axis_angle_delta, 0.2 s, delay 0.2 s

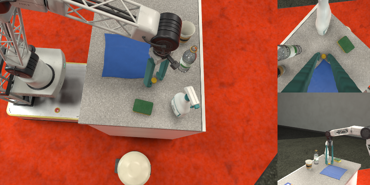R 849 -99 30, 0 0 -100, -81 -59 0, 46. Camera 778 -448 962, 0 28 -96, 100 6 1

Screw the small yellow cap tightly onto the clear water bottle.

position: 0.0 0.0 -0.6; rotation: 0.16 -0.96 -0.22 0.2; gripper: 3.6
